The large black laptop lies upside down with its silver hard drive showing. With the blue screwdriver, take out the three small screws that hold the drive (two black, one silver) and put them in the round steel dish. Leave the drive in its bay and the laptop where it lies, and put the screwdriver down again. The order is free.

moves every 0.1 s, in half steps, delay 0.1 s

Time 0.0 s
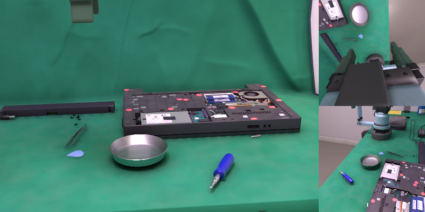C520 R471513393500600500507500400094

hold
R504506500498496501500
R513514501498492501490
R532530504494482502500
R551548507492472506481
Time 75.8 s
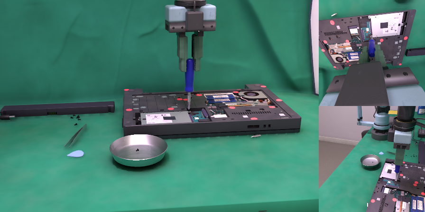C520 R513548447500600500400500506019

R500502500500578500500
R500504500500534500500
R500506500
R500506500
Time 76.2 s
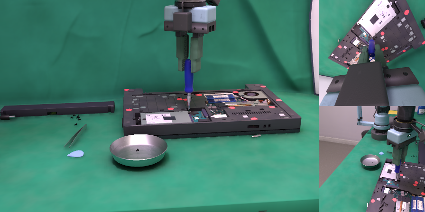C520 R513549447500600500413500550019

hold
hold
R500504500500452500500
R502504499500402500500
R502504499500376500500
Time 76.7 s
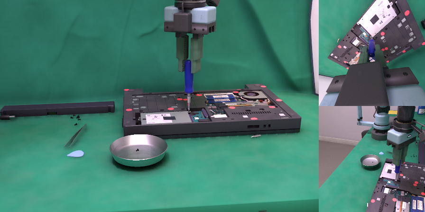C520 R513549447500600500405500531019

R502504499500372500500
R502504499500372500500
R502504499500372500500
R502504499502370499500
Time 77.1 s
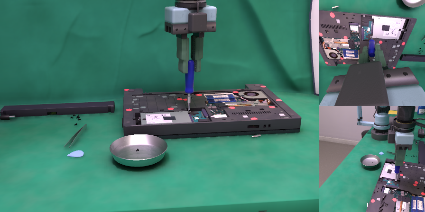C520 R513549447499600500415499448019

R502504499502370499500
R503504501499370498500
R501504502499372498500
R501504502499372498500
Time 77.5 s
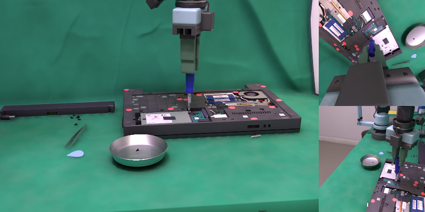C520 R513549447500600500487500401019

R503504501502370499500
R503504501500372500500
R501504502500372500500
R501504502501370497500
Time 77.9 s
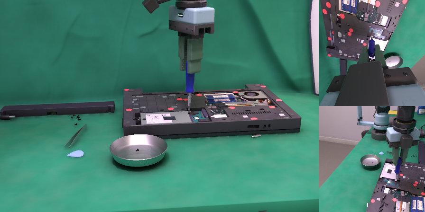C520 R513549447499600500567500426019

R501504502502370499500
R501504502502370499500
R501504502502372499500
R500504500502370499500
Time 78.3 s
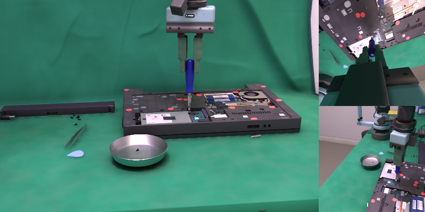C520 R513549447499600500600501506019

R500504500502370499500
R500504500502370499500
R500504500499382498500
R500500500499422498500
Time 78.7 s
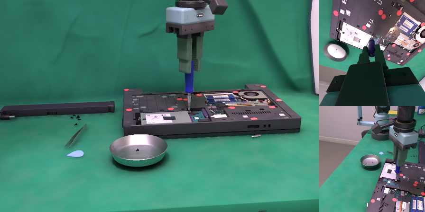C520 R513549447499600500559500581019

R500496500499472498500
R500496500500540500500
R501496502500592500500
R501498502500620500500
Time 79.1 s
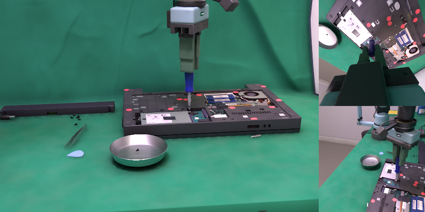C520 R513548447500600500557500582019

R500498500500626500500
R500500500500626500500
R502500499500626500500
R502500499500626500500
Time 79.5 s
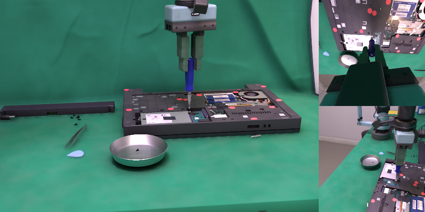C520 R513548448500600500600500510019

R499500498500626500500
R499500498500626500500
R500500500500628500500
R500500500500626500500
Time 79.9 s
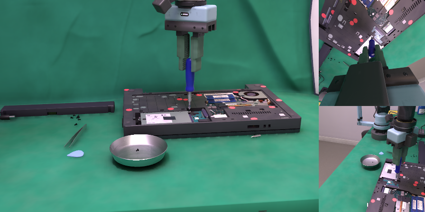C520 R513548447500600500571500430019

R500500500500626500500
R500500500500624500500
R500500500500626500500
R499500498500628500500
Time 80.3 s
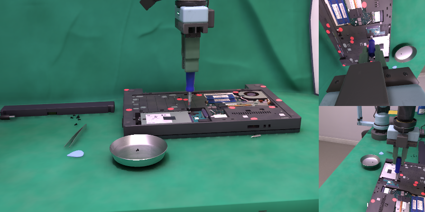C520 R514548447500600500491500400019

R499500498500626500500
R500500500500626500500
R500500500500626500500
R498498501500628500500
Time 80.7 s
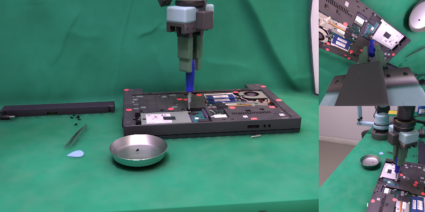C520 R513548447500600500417500444019

R498498501500626500500
R500500500499626498500
R500500500499618498500
R500502500500578500500
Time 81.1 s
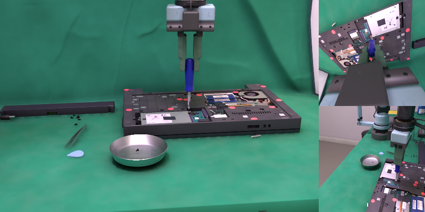C520 R513548447500600500404500528019

R500504500500532500500
R500506500500506500500
R500506500
hold
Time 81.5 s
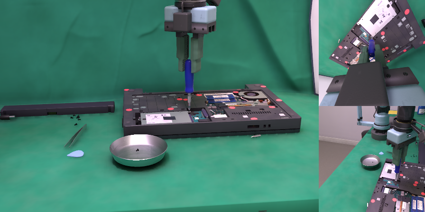C520 R513549447500600500413500550019

hold
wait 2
R500504500500452500500
R500504500500402500500
R500504500500376500500
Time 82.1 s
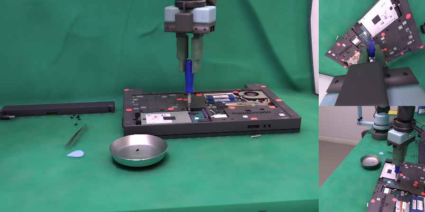C520 R513549447500600500402500521019

R500504500500372500500
R500504500500372500500
R500504500500374500500
R500504500500372500500
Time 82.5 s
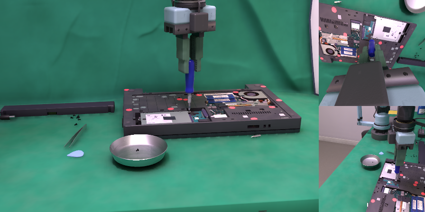C520 R513549447500600500421501439019

R502504499498370501500
R503504501498372501500
R502504499500372500500
R500504500500374500500
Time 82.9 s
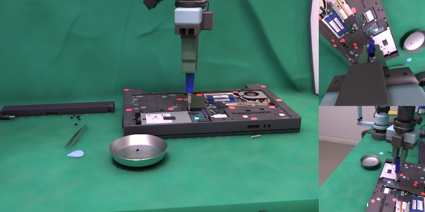C520 R513548447500600500498500400019

R500504500499374498500
R501504502499374498500
R503504501500372500500
R503504501500372500500
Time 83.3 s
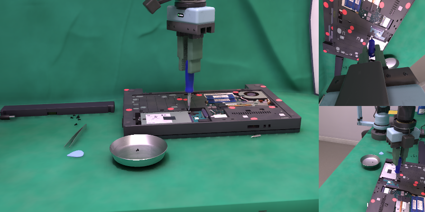C520 R513548447499600500576500436019

R500504500502374499500
R500504500501374497500
R501504502501374497500
R501504502502372499500
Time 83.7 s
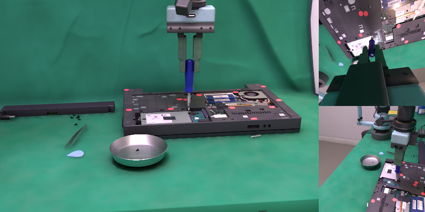C520 R513548447500600500599500517019

R501504502502372499500
R501504502502374499500
R501504502502382499500
R501500502502422499500
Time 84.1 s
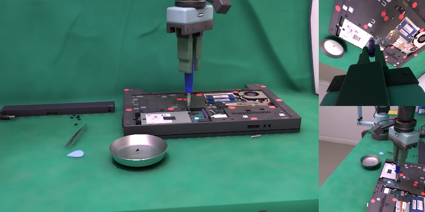C520 R513548447499600499551501586019

R501496502502474499500
R500496500502542499500
R500496500500594500500
R500498500500620500500
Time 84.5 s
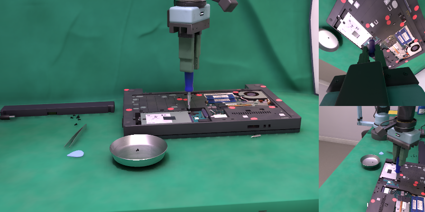C520 R513548447500600500565500576019

R500498500498626501500
R502500499500626500500
R502500499500626500500
R500500500500626500500
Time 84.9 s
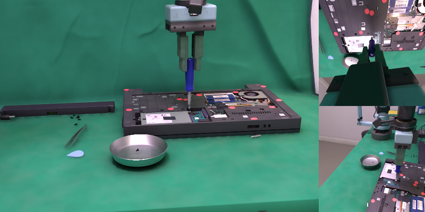C520 R514548447500600500600500499019

R500500500500626500500
R500500500500628500500
R500500500500626500500
R499500498500624500500
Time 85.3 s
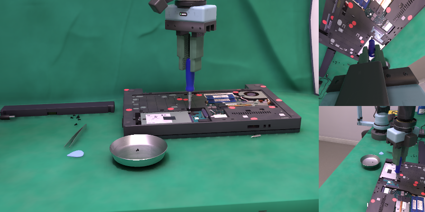C520 R513548447500600500563500422019

R499500498500628500500
R500500500501628502500
R500500500501626502500
R500500500500626500500
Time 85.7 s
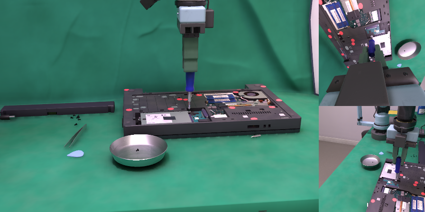C520 R513548447500600500480500402019

R499498498500626500500
R500498500500626500500
R500500500500626500500
R500500500500626500500
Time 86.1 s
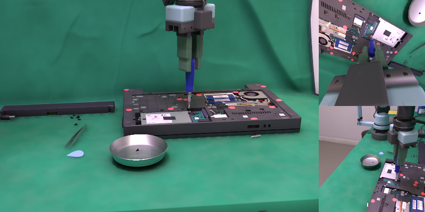C520 R513548447500600500411500454019

R498500501500626500500
R498500501500628500500
R500500500500618500500
R500502500500578500500
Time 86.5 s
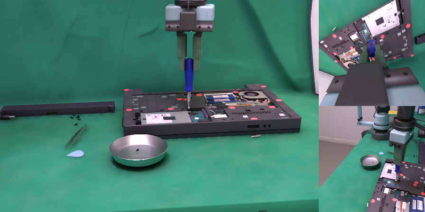C520 R513548447500600500407500537019

R500504500
R500506500
R500506500
hold
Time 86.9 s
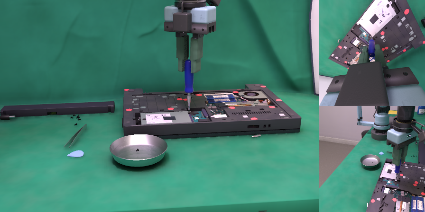C520 R513548447500600500413500550019

hold
R502504499500454500500
R501504497500408500500
R501504497500382500500
R501504497499378498500
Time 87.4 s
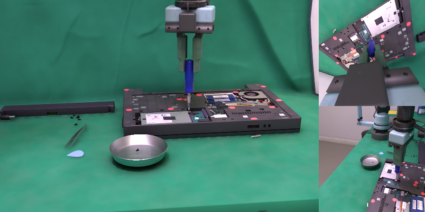C520 R513548447500600501400500502019

R502504499499378498500
R502504499499378498500
R502504499499378498500
R503504501499378498500
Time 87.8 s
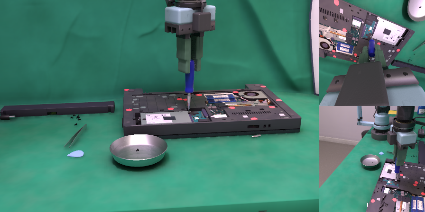C520 R513548447500600501432500427019

R503504501499378498500
R503504501499378498500
R503504501499378498500
R503504501501378497500
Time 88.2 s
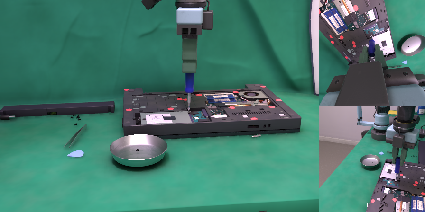C520 R513548447499600500508500400019

R503504501502378499500
R503504501502378499500
R501504502501378497500
R501504502501376497500
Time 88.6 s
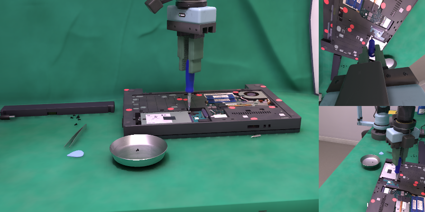C520 R513548447499600500579500439019

R501504502502376499500
R501504502500376500500
R501504502502378499500
R501504502502376499500
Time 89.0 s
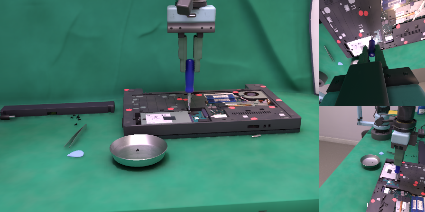C520 R513548447500600500598500518019

R500504500502378499500
R498504501502378499500
R498504501502378499500
R501504502500378500500
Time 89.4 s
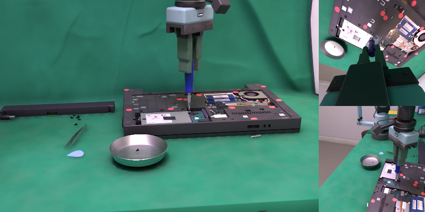C520 R513548447500600500553500585019

R501504502500376500500
R500504500502386499500
R500500500502426499500
R501498502502468499500
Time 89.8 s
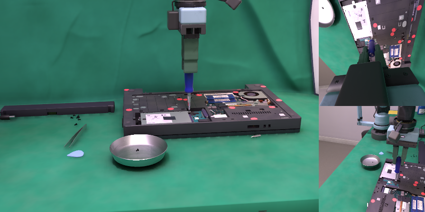C520 R513548447500600500483500599019

R501494502
R498490501
R498484501
R500480500
